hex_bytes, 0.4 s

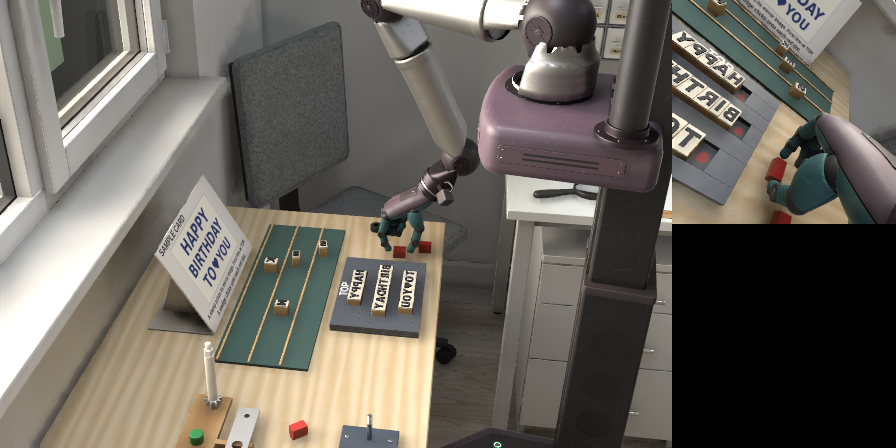R 131 966 1529, 0 100 0, -99 0 12, 17, tips 15 24 124, 15 70 125, 7 43 74, -10 41 66, -21 39 60. Base. Camera 986, 0 51 86, 100 0 0

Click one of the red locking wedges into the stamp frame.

800800800800800800E9C80084B8018027AB803800800800800800800800800800800800800
